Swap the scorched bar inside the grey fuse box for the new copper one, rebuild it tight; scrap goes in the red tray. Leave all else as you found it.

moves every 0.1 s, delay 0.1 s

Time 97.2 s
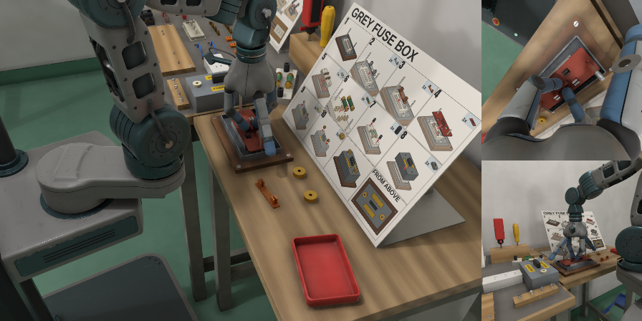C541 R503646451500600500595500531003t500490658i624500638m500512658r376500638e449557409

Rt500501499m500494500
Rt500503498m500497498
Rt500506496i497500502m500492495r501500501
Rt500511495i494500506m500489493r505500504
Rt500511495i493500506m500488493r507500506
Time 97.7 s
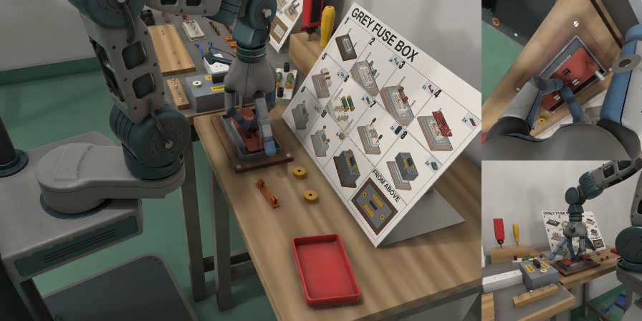C541 R503646451500600500595500531000t500490658i623500639m500510658r376500638e449557409

Rt500510495i493500505r507500506
Ri493500505r507500505
Ri493500505r507500505
Ri493500505r507500505
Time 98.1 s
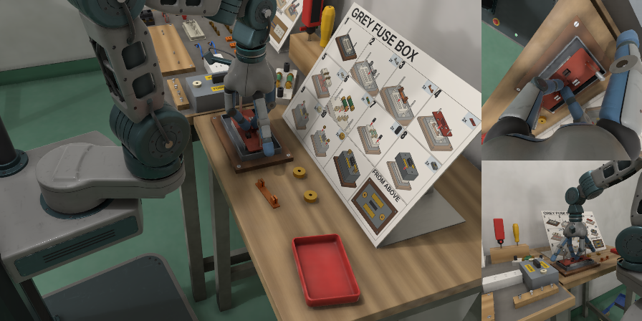C541 R503646451500600500595500531000t500492658i615500645m500510657r384500645e449557409

Ri493500505r507500505
Ri493500505r507500505
R500499500i493500504r507500504
R499494500
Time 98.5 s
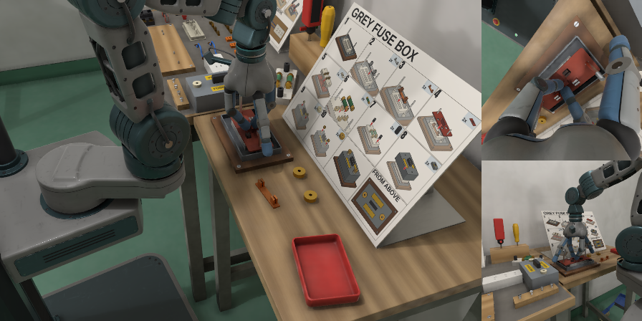C541 R503646451500600500595500531000t500492658i606500652m500510657r393500651e449557409

R500487500
R500480500i496500502r503500502
R500474500i496500502r504500502
R500471501
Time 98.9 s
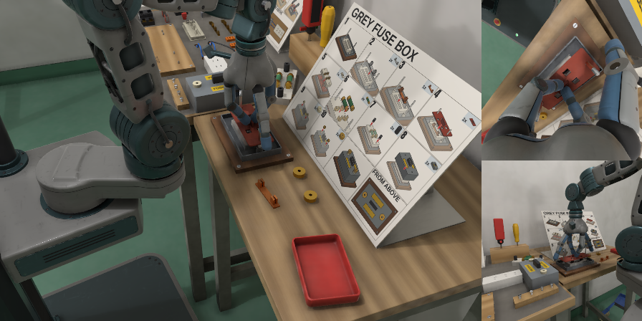C541 R502640451500600500595500531000t500492658i601500654m500510658r397500654e447557407

R500470501i497500501r501500500
R500470501r502500500
R500470502
R500475509r503500501
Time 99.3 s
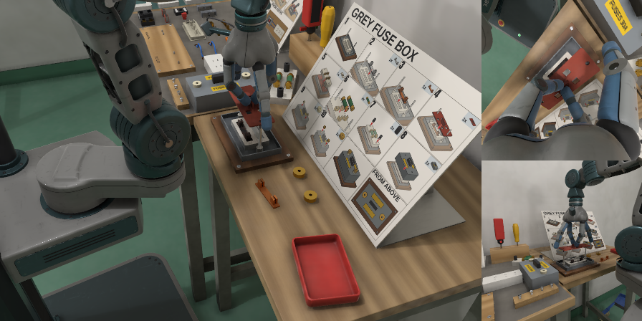C541 R502627451501600500595500531000t500492658i598500656m500510658r401500655e446558406

R502483521500502501500
R504494534500504501500
R505504547500506500500
R506511557500507500500
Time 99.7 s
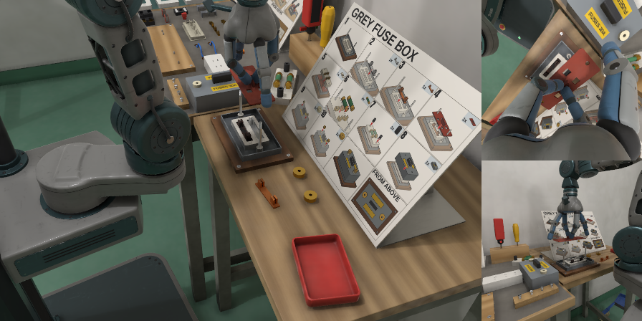C541 R504621462500600500596500528000t500492658i598500656m500510658r403500656e451557415

R506514562500507500500
R507515563500507499500
R507515563500507499500
R507515563501507499500
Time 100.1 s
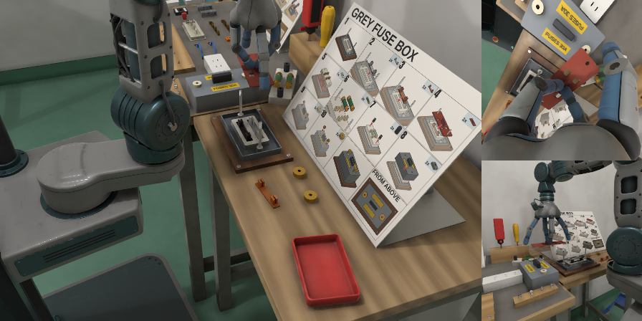C541 R506626484499600499598501519000t500492658i598500656m500510658r403500656e459556430

R507516564501507499500
R507515563501507499500
R508515563501507499500
R507516559501507499500
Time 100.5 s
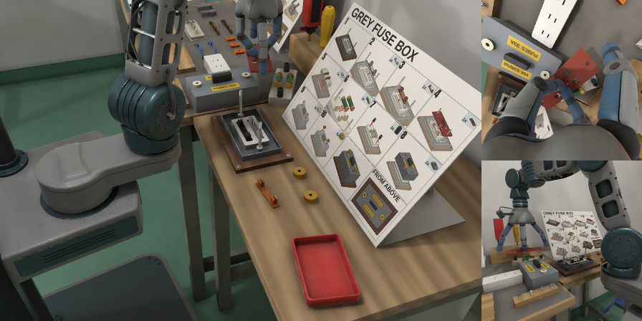C541 R509632511499600499600501508000t500492658i598500656m500510658r403500656e467561453

R506518553501506500500
R505521542501504499500
R504525527501503499500
R502527514
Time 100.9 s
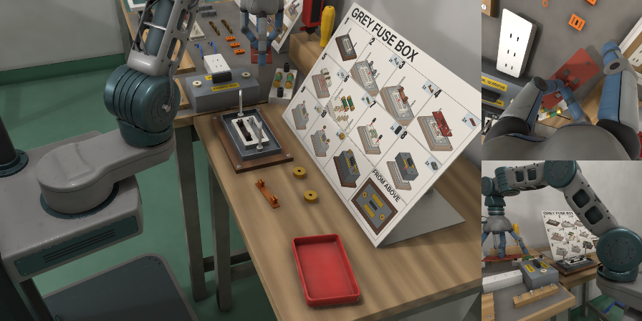C541 R511640533499600498600501500000t500492658i598500656m500510658r403500656e472571473

R502526505
R500523501
R500517500
R500510500501500500500
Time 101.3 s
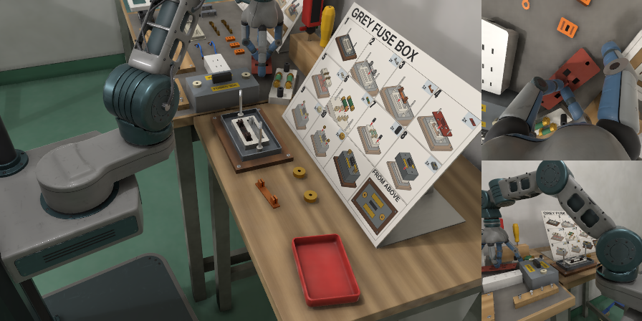C541 R511652537500600499600500498000t500492658i598500656m500510658r403500656e473575477

hold
R500501499
Rt500508495m500487492
hold
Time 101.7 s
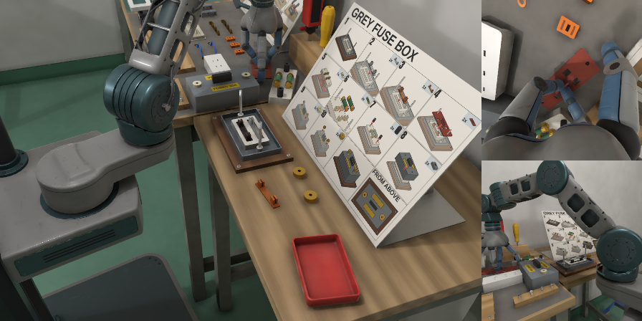C541 R512654537500600500600500498000t500492658i598500656m500510657r403500656e473574477

Rt500506497m500489494
R500500500t500502499m500496498
R500499500t500499500m500501500
R500499500t500497500m500503500
Rt500495500m500505500
R500499500t500489500i512500494m500510500r488500494
R501497500t500491500i518500489m500507500r485500492
R501492500t500495500i518500489m500504500r481500489e502501497
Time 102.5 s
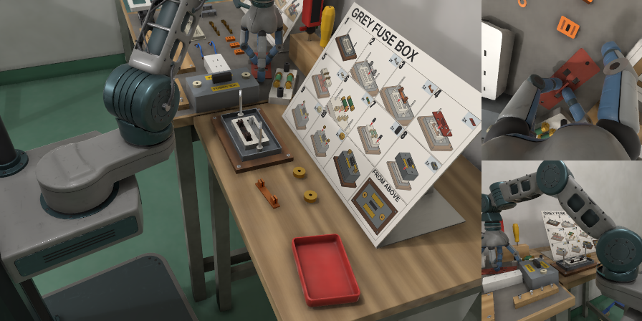C541 R512653537500600500600500498014t500484658i602500653m500517658r398500654e473574477

R500485500i514500490r484500489
R500478498i510500492r487500490
R499474496i508500494r492500493
R498478486
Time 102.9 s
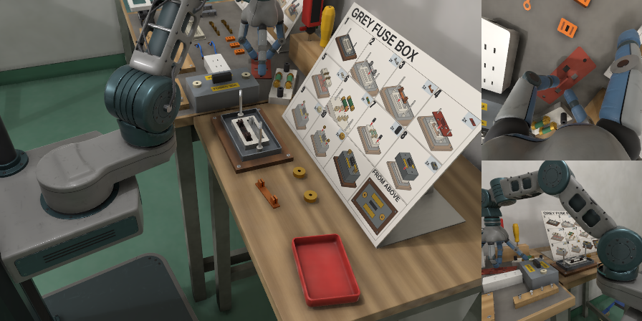C541 R512646536500600500600500498019t500481658i620500642m500519658r380500641e473573475

R497485476i503500497
R496490468r499500499
R495492466r499500499
R495494469
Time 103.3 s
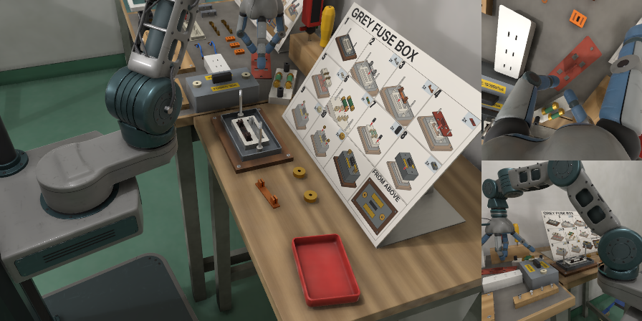C541 R510640526500600500600500498019t500481658i624500638m500519658r377500639e470566464

R496495474
R497496482
R499497488
R499499494
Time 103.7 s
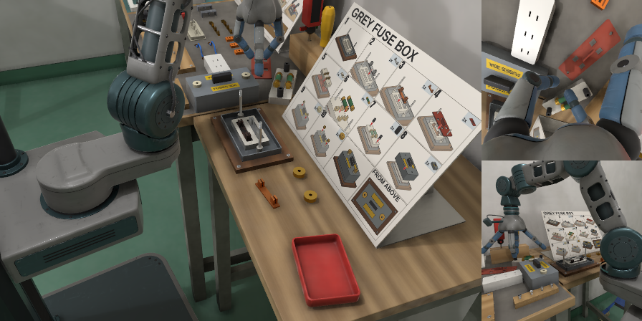C541 R509638517500600500600500498019t500481658i624500638m500519658r376500638e468563457

hold
hold
hold
Rt500497501i499500501m500502501r501500501
Rt500481506i493500506m500519506r507500506
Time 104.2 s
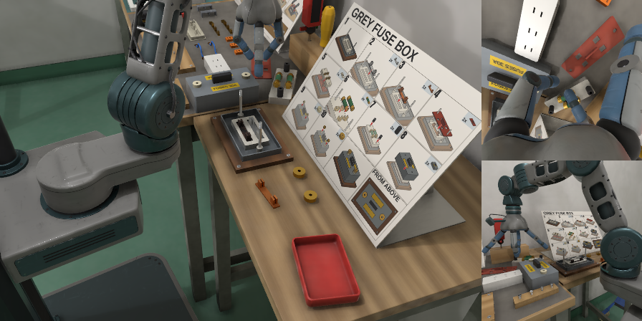C541 R509638515500600500600500498019t500481658i624500638m500519658r376500638e468563456

Rt500454507i482500513m500545507r518500513
Rt500438501i474500517m500564501r526500517
Rt500444494i475500514m500559495r525500514
hold
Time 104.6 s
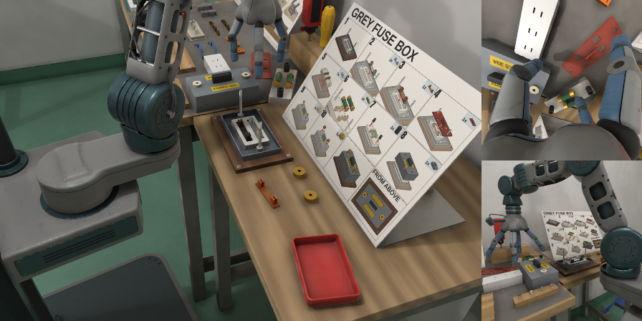C541 R509638515500600500600500498117t500430664i606500652m500566665r395500652e468563456

hold
hold
hold
R500493497500502500500t500510499i488500500m500490499r512500500
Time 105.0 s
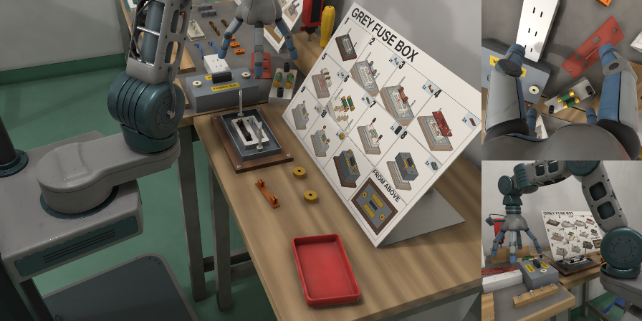C541 R509638515500600500600500498160t500407658i594500657m500593658r406500657e468563456

R499487492500504500500t500512500i487500501m500488500r513500501
R497485481500510499500t500511500i488500500m500490499r512500500
R496487470500516498500t500511500i489500500m500490499r511500500
R494487458501523498500t500511500i489500500m500490500r511500500
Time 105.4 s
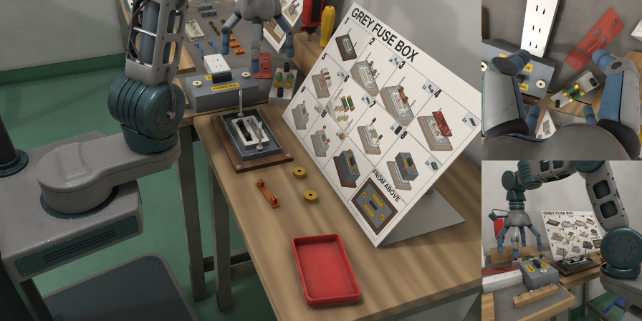C541 R508633510501600500599499488144t500419658i581500658m500582658r419500658e466561453

R493487450501527498500t500511500i489500500m500489500r511500500
R492487444501529499500t500511500i489500500m500489500r511500500
R491487443502530499500t500511500i489500500m500489500r511500500
R492486442502531498500t500511500i489500500m500489500r511500500e473500453
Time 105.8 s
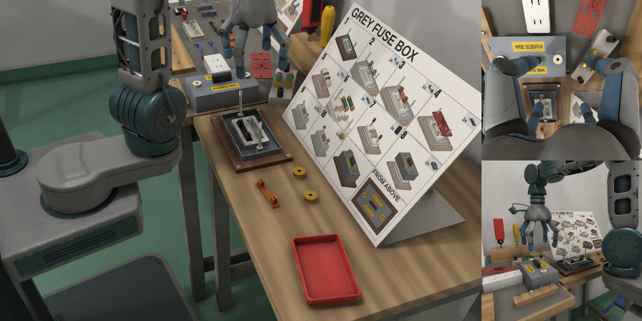C541 R505627486505600502584497446114t500435658i567500658m500568658r433500658e454556430

R492486443501531499500t500511500i489500500m500489500r511500500
R492487446501529499500t500512500i489500500m500489500r511500500
R493488450502527499500t500512500i488500500m500489500r511500500
R494494456502524499500t500505500i488500500m500488500r512500500
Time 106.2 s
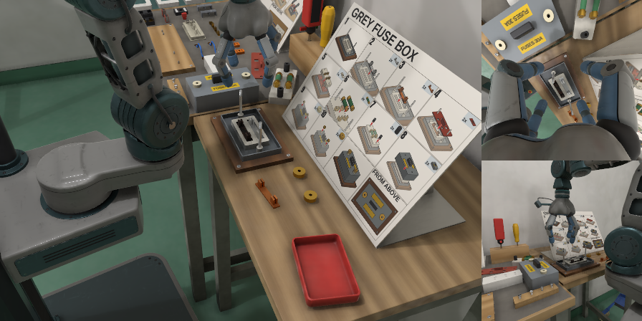C541 R502622465508600503558498418091t500447658i556500658m500557658r444500658e445558417

R495502462501520500500t500505500i495500500m500490500r505500500
R496513473501515500500t500503500i495500500m500495500r505500500
R498522482500510500500t500504499i494500499m500495499r506500499
R499527491t500512497i481500495m500483496r519500495
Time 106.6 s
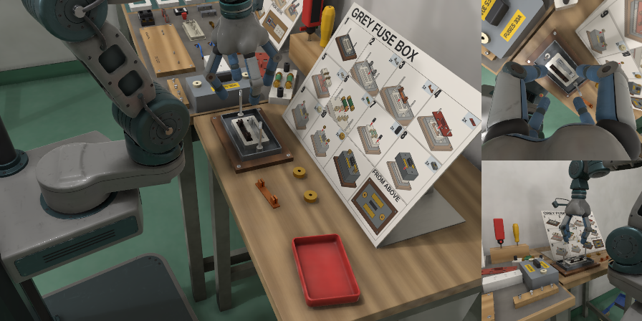C541 R500626450510599503533500405074t500454658i547500658m500547658r453500658e434562407

R499528498500501500500t500501500i499500500m500498500r501500500
R499528500
R500528500
R500527500
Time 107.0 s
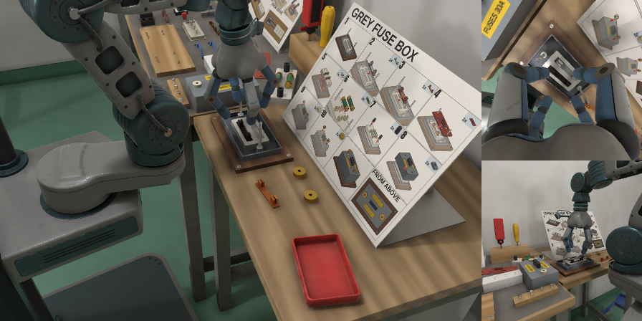C541 R499637450510599503532500405068t500456657i543500657m500543657r457500657e434562407

R500524500t500499500i502500500m500502500e506498501
R500518500
R500512500
R499506501
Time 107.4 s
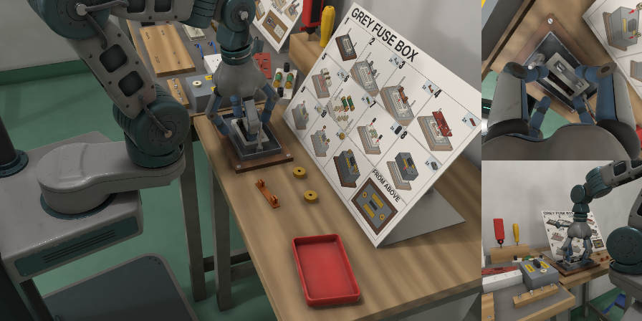C541 R500646450510599503532500405072t500455658i545500658m500545658r455500658e436561408

hold
hold
hold
R500500499t500511500i489500500m500489500r506500500
R500501499
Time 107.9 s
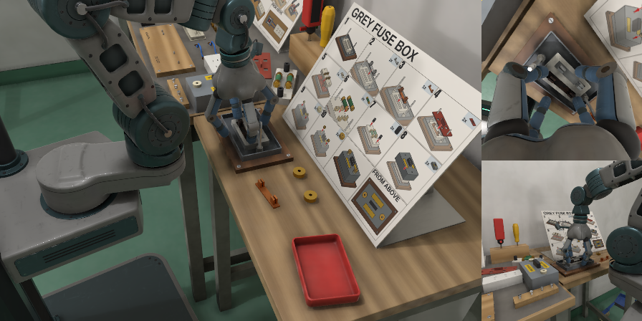C541 R499647450510599503532500405072t500455658i546500658m500545658r455500658e436561408

Rt500505500i495500500m500495500
Rt500499500i496500500m500500499r506500500
Rt500503499m500497499r502500499
Rt500507498i493500498m500491498r506500498
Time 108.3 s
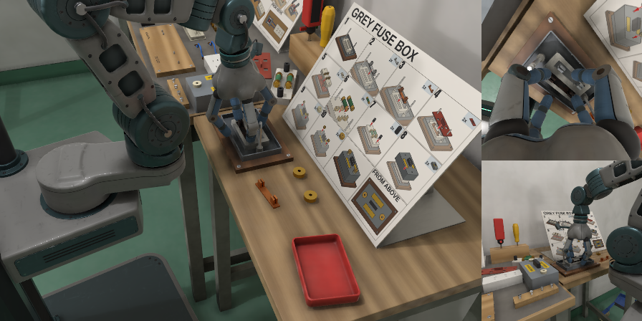C541 R499647450510599503532500405062t500460658i537500658m500541658r462500658e436561408

Rt500508498i492500497m500489497r507500497
Rr506500498
R500501500
Ri498500500m500490498
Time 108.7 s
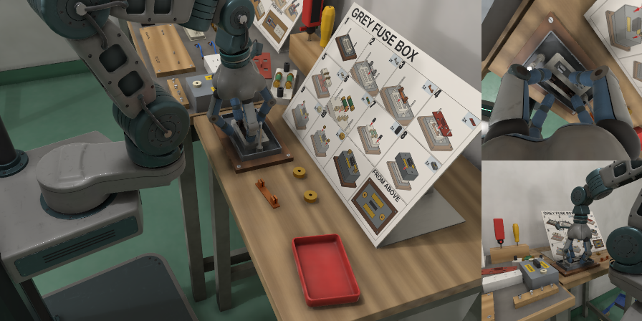C541 R499647450510599503532500405059t500462658i530500655m500540657r467500655e436561408

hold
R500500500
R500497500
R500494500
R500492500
